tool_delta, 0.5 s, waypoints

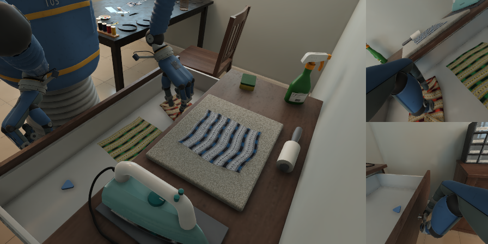R -455 684 586, 43 85 -32, -58 -1 -81, 14, tips 24 40 199, 30 87 200, 11 73 101, -19 69 90. L 24 674 902, 8 100 -6, -76 10 64, 22, tips 27 -41 198, 28 -108 200, 11 -70 119, -18 -65 107. Camera 730, 5 65 76, 100 -8 0

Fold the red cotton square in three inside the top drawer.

R501500498500500500486t507533492i506467484m500500500r500500500 L489495494493501505493t500494499i500509498m500500498r500500497
